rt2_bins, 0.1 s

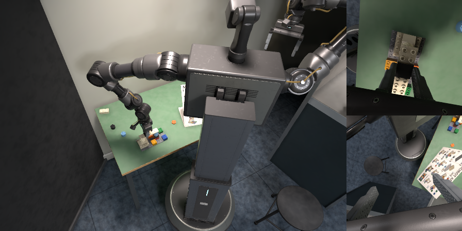R 266 -218 1425, -21 6 -98, 30 95 0, 110. L 111 417 843, 0 0 -100, 77 64 0, 31. Base. Camera -716 118 2022, 64 10 -76, 16 -99 1

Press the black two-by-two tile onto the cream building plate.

0 128 128 128 128 128 128 0 128 128 128 128 128 128 144 128 128 128
